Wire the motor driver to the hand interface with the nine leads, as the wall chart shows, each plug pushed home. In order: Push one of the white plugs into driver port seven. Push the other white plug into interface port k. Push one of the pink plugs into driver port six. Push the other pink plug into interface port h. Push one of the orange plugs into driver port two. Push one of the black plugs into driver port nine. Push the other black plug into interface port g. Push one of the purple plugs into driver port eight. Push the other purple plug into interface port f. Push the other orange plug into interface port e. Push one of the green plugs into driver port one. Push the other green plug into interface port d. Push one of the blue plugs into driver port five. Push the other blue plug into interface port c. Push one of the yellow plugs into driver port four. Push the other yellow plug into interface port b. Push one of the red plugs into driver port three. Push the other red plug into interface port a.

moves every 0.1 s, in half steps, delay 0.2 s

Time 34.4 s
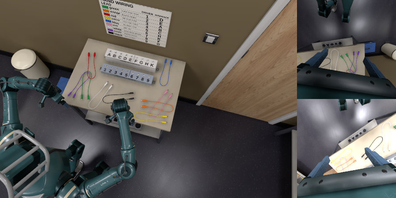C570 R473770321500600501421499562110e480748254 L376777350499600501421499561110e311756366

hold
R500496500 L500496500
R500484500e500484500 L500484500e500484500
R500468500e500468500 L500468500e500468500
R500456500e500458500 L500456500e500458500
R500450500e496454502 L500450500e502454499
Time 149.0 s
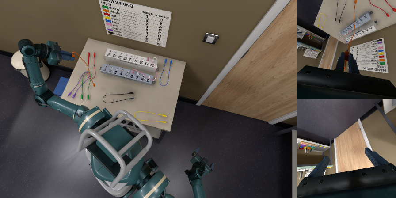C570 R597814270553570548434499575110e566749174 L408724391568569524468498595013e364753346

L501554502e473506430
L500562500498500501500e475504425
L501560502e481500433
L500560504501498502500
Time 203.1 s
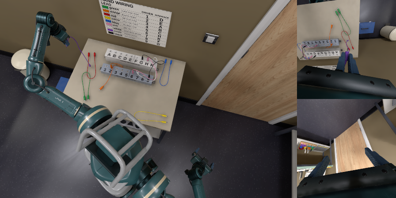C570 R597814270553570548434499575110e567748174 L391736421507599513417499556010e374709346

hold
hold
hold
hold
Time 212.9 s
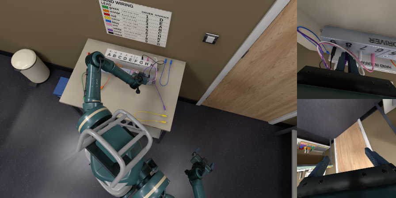C570 R597814270553570548434499575110e567748174 L501821417524570567407498536010e435728389

hold
L499506503e513496499
L499512503
L499514503
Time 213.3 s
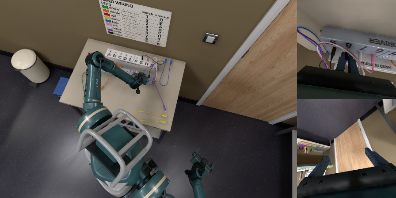C570 R597814270553570548434499575110e567748174 L501821417524570567407499536010e436728389

L498516501e525494495
L499518503
L499520503e521498497
L499520503
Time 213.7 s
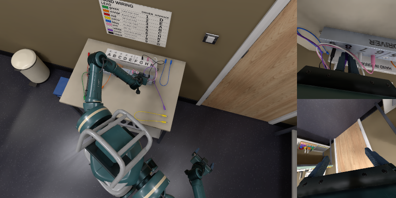C570 R597814270553570548434498575110e567748174 L501823417524569568407498536010e439726388

Le515500499
L498518501
hold
hold
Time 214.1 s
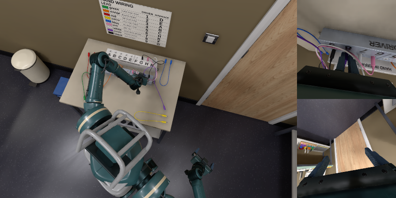C570 R597814270553570548434498575110e567748174 L501823417524569568406498535011e442725388

L498510501
L498504501
L498500501
L498498501
hold
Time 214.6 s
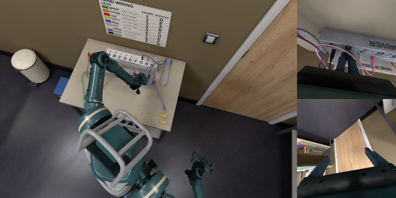C570 R597814270553570548434499575110e567748174 L501823417524570567407498535011e442725388

L500496500
hold
hold
L500496500502498499515
L500496500502498499513
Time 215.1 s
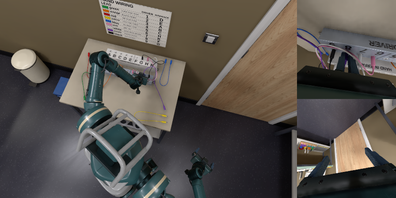C570 R597814270553570548434499575110e567748174 L501823417524571567407498536011e442724388

L500498500
hold
L496496493
L492482482
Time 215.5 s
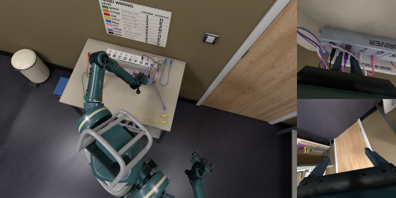C570 R597814270553570548434499575110e567748174 L501823417524570567406499535024e442724388

L490470478500500500503
L491460480
L492456482500500500503e484464488
L492456482
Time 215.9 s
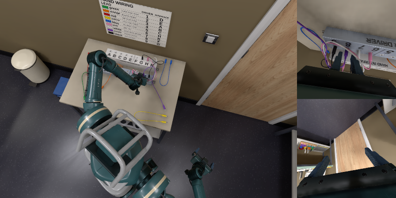C570 R597814270553570548434499575110e567748174 L499818414524570567406499535026e440722387

L494456481
L495456482
L497464486e476486493
hold
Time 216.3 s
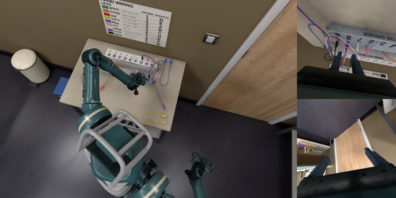C570 R597814270553570548434499575110e567748174 L498808409524570567406499535030e435714384

L499498498500500500505
hold
hold
hold
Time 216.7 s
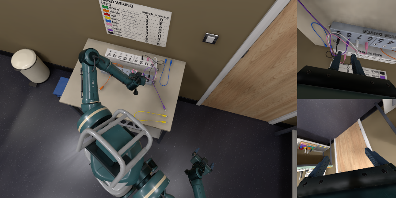C570 R597814270553570548434499575110e567748174 L497805408524570567406499535035e432712383

hold
L499500503
L496498505
L487494509500496500503
L479490516497492499500
L470486521496490497497e467492493
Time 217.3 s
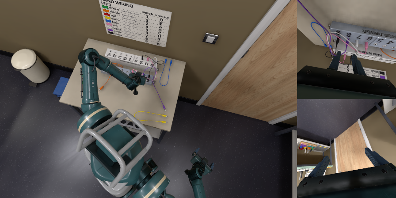C570 R597814270553570548434499575110e567748174 L497804409524570567406499535035e431712383

L462484526497488495500
L454484525496486493500e450494489
L450486525493484492500
L450486521491482491500
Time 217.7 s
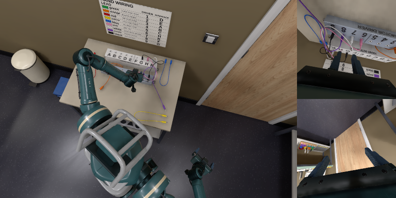C570 R597814270553570548434499575110e567748174 L491802413521571568404501528032e423711382

L448490517489482488500e435508481
L453496510487482484500
L460504502483484482500
L471510493480486481500e433534482
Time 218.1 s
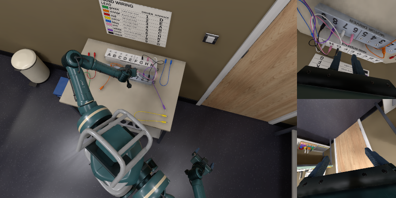C570 R597814270552570548433498575110e567748174 L479799418518574565402510515032e410711379

L483514486479488478500e438544484
L498516476477492474500e444552485
L515516469477496471500e451558490
L530516463477500471500e462564493
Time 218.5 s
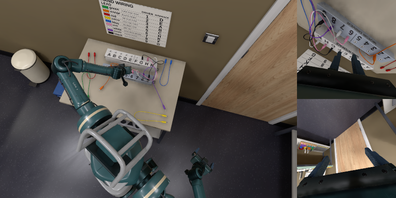C570 R597814270553570548434498575110e567748174 L473800416523580556404527502032e395719374

L543516458477504471500e473566497
L554510452477506471500e484566500
L562502450477508471500
L567498447480512472500
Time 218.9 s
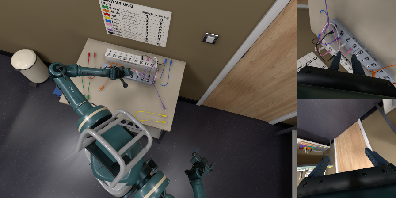C570 R597814270553570548434499575110e567748174 L479804408541581541412547495032e386733373

L569492446484514475500
L567486447485514476500e513556511
L562482450488514479500e518540513
L557482455489514481500
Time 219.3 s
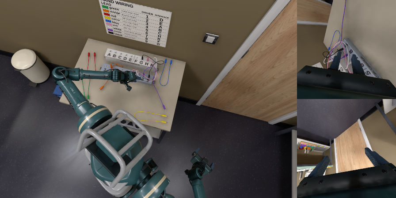C570 R597814270553570548434499575110e567748174 L493803397560576525423563493032e387746374

L549484460491514484500
L538484465493512488500e516518509
L530486472495508491500
L522490481496506493500
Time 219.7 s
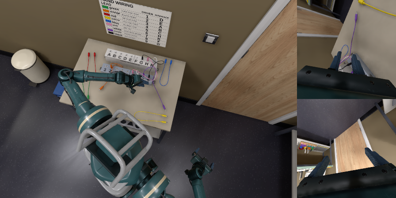C570 R597814270553570548434499575110e567748174 L506800387572568512432573495032e391754377

L510494490
hold
hold
L502502499497500499500
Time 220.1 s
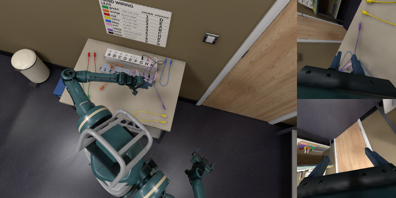C570 R597814270553570548434499575110e567748174 L511797382576564507436577496032e393757378

L511510492487504501500
L520520482474506503500
L525524479468506504500e532528512
L525522479467508507500
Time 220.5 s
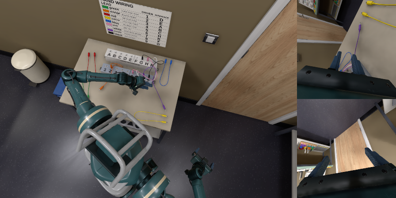C570 R597814270553570548434499575110e567748174 L512798381576565503436576493032e394758378

L525520479468508508500
L525522479467506511500
L525524479469506515500
L524524478470506516500
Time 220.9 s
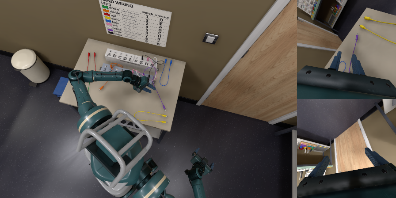C570 R597814270553570548434499575110e567748174 L517803377573566482432570479032e402765381

L524524478471506518500
L524524478474506519500
L527524478475506521500
L527524478476506522500
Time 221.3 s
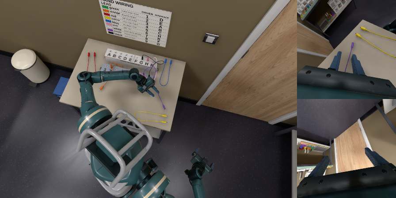C570 R597814270553570548434499575110e567748174 L523809372563568463423554467032e413773382

L527524478477506524500
L527522478480504527500
L527524478481504528500
L527524478484504529500
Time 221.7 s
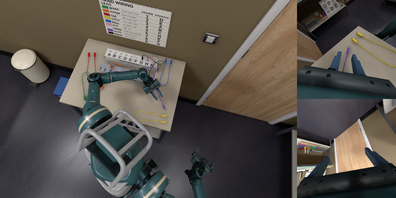C570 R597814270553570548434499575110e567748174 L529814367549569447413534463032e427778383

L526524477487504530500
L525522479489504529500
L516514487494504517500
L504504495498502505500
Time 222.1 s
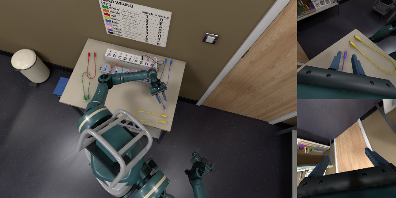C570 R597814270553570548434499575110e567748174 L535819362532571437408508463032e443780382

hold
hold
L503520496500500500497
L506540490500502500494
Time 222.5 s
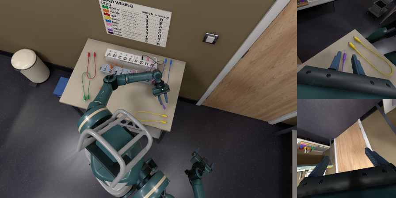C570 R597814270553570548434499575110e567748174 L537821360525571434407499465032e449780381

L507548487
L505546488500502500500
L501536493
L501524497
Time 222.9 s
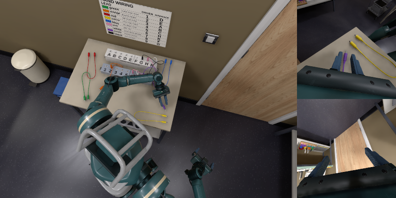C570 R597814270553570548434499575110e567748174 L538828359524571434406500465026e450783379

L500516500
L500510500
hold
hold
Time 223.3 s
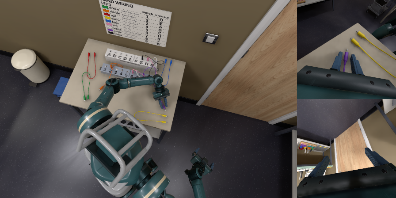C570 R597814270553570548434499575110e567748174 L538834358524571433406499466026e451786378

L501500502502500499474
hold
L500500500500500500500
hold
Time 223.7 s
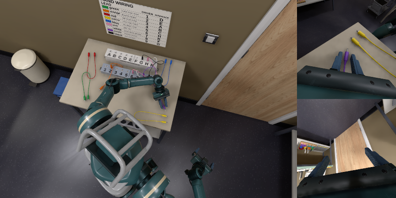C570 R597814270553570548434499575110e567748174 L538834358524571434406500466024e451786378

hold
hold
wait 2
L498462505508506502500e503472514
L494424510515514506500
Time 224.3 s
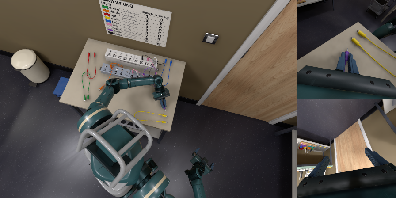C570 R597814270553570548434499575110e567748174 L538835358524571434406500466010e451786378

L491416516520518507500
L488424520522522506500
L485432527523524505500
L482442530523526505500
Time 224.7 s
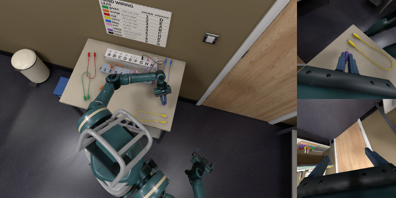C570 R597814270553570548434499575110e567748174 L537820360514579441403500476010e453778381

L480450534523528504500
L479454537523528501500
L477458542523528501500
L477462542523526501500
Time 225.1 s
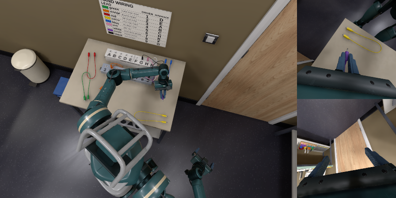C570 R597814270553570548434499575110e567748174 L532807367501589455400500496010e456768384

L476466543522526499500
L476468543521528497500
L475472546522528495500e483468511
L476474547522528495500
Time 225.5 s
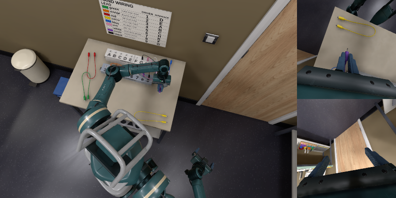C570 R597814270553570548434499575110e567748174 L527799377494596472401499517010e456760386

L475476546522528495500
L475480546523528492500
L472484545522526490500
L472484545522526490500
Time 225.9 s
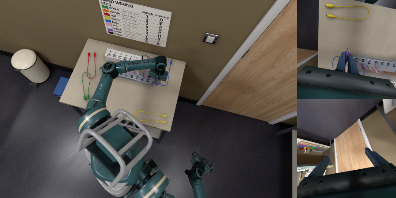C570 R597814270553570548434499575110e567748174 L522793387494599490407499538010e451755388

L472486545521526488500
L472488545520526487500
L472488545520524487500
L470488546519524485500
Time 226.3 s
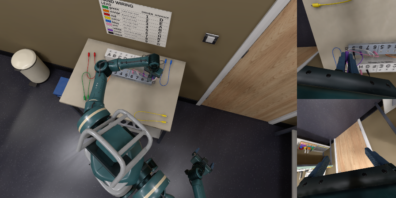C570 R597814270553570548434498575110e567748174 L515790397503600507417499556010e442752390

L470488546518526483500
L470490549518526483500
L468492550517526481500
L468492550514526481500
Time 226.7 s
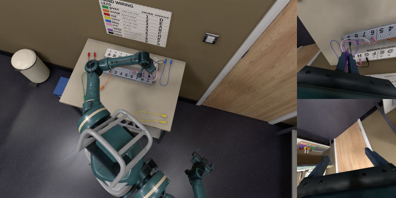C570 R597814270553570548434499575110e567748174 L509787407517597519429499571010e428752390

L469494551514526481500e431492483
L470496553514526481500
L469498556512526480500
L468500559512526480500
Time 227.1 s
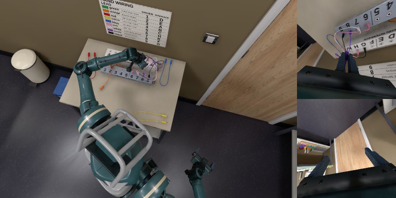C570 R597814270553570548434499575110e567748174 L502786418535590525445499583010e413751387

L469504560511528478500
L470512562509528479500
L470522567507528480500
L471532568507528480500
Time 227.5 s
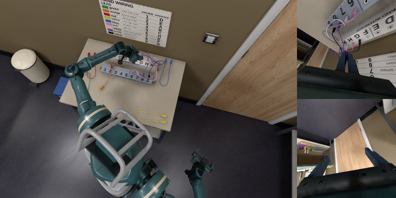C570 R597814270553570548434499575110e567747174 L495787431554581522463499593010e401750383

L477544565506522483500
L482556558504518486500
L490572540
L497580524
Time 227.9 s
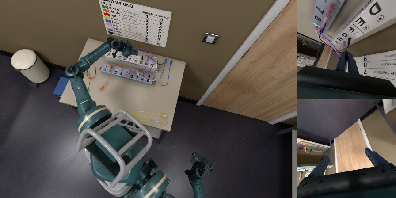C570 R597814270553570548434499575110e567747174 L489795446568572514481499598010e401753383

L501560511
L501532502
L500512500
hold
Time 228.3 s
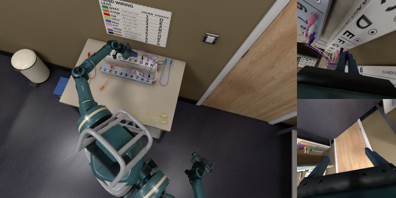C570 R597814270553570548434499575110e567747174 L488809451570570513483499599011e407760384

hold
hold
L502502499e499494503
L502504499
L500504500
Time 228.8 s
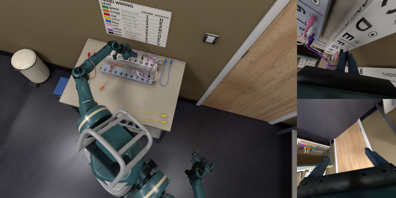C570 R597814270553570548434499575110e567747174 L488810451570571513483499599011e407760384

L500504500
L500506500
L500508500
L500508500
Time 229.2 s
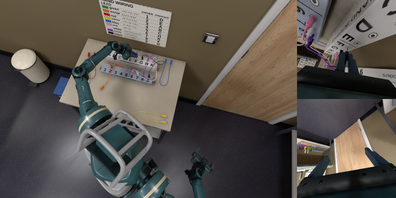C570 R597814270553570548434499575110e567748174 L488811451570571513483499599011e407760384

L500508500
L500506500500502500500
hold
L500506500500500500500
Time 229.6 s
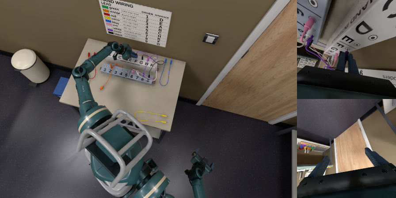C570 R597814270553570548434499575110e567748174 L488812451570570513483499599011e407760384

hold
hold
L502508499
L502514499
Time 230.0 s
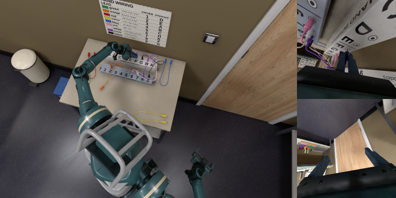C570 R597814270553570548434499575110e567748174 L488812451570570513484498599011e407761384

L502518499
L502516499
L502518499
L502520499
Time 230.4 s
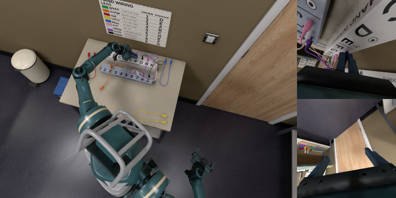C570 R597814270553570548434498575110e567748174 L488813451571570513483498599011e407761384

L502522499
L502522499
hold
L502516499
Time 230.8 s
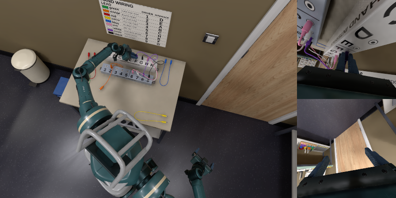C570 R597814270553570548434498575110e567748174 L488815451571569513483498599011e407762384

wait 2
L502510499
L502504499
L502500499
L502496499
hold
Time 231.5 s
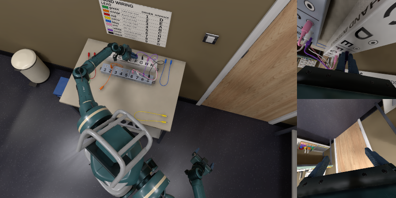C570 R597814270553570548434499575110e567748174 L488815451570570513483498599011e407762384

hold
L502496499500500500514
hold
hold
